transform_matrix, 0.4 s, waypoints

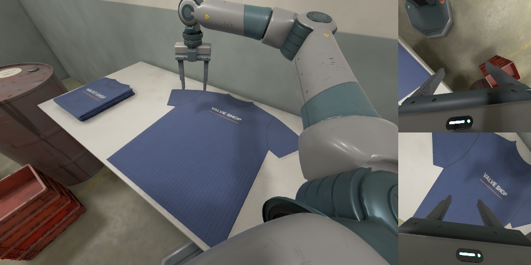R 655 -294 1005, -1 0 -100, -53 -85 0, 81. L 477 384 1054, 0 0 -100, 0 100 0, 128. Base. Head -28 47. Camera 125 -37 1345, 60 -32 -73, -47 -88 0
right matrix: 0.848 -0.530 -0.007 0.655 -0.530 -0.848 0.003 -0.294 -0.008 0.001 -1.000 1.005; gripper: 0.081
left matrix: -1.000 -0.001 -0.001 0.477 -0.001 1.000 -0.001 0.384 0.001 -0.001 -1.000 1.054; gripper: 0.128
base: 0.000 0.000 0.000
head: -0.488 0.819

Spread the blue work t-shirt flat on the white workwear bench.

right matrix: 0.713 -0.701 -0.001 0.708 -0.701 -0.713 0.001 -0.379 -0.001 0.000 -1.000 0.956; gripper: 0.074
